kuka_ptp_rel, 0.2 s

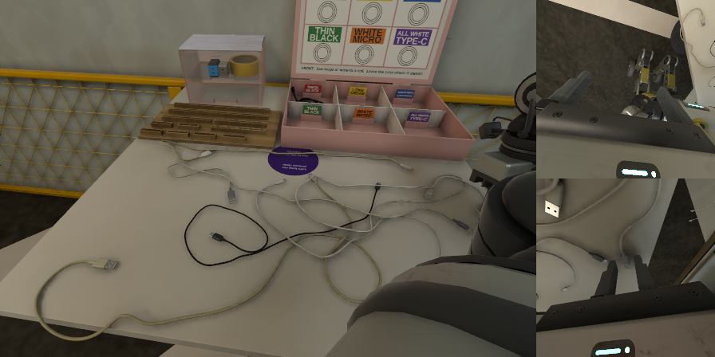R joints 75 137 -89 119 -82 91 12, 67 -521 23, -22 13 -97, -51 -86 0, 28. L joints 19 146 15 91 152 -115 14, 233 330 412, 0 0 -100, 0 -100 0, 110. Torso joints 234. Base. Head -40 42. Camera 104 -53 364, 57 -48 -67, -64 -77 0

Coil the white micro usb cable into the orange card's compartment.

R: PTP_REL {A1 -0.03, A2 -0.28, A3 -1.31, A4 -0.08, A5 -0.52, A6 -1.13, A7 0.31}
L: PTP_REL {A1 0.06, A2 -0.05, A3 -0.03, A4 0.02, A5 -0.02, A6 -0.02, A7 -0.01}
